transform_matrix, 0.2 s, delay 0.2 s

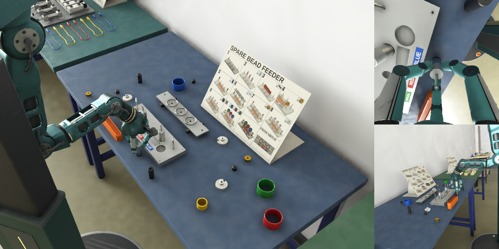R 311 -148 48, 0 0 -100, -68 73 0, 22, tips 0 -19 153, 17 10 153, -17 10 153. Base. Camera -550 -649 1078, 69 24 -69, 32 -95 -1
matrix: -0.730 -0.683 0.000 0.311 -0.683 0.730 0.001 -0.148 0.000 0.001 -1.000 0.048; gripper: 0.022; thumb: 0.000 -0.019 0.153; index: 0.017 0.010 0.153; middle: -0.017 0.010 0.153
base: 0.000 0.000 0.000

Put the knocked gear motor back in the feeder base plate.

matrix: -0.730 -0.683 -0.001 0.310 -0.683 0.730 0.001 -0.148 0.000 0.001 -1.000 0.048; gripper: 0.005; thumb: 0.000 -0.007 0.147; index: 0.003 0.001 0.146; middle: -0.001 0.001 0.145
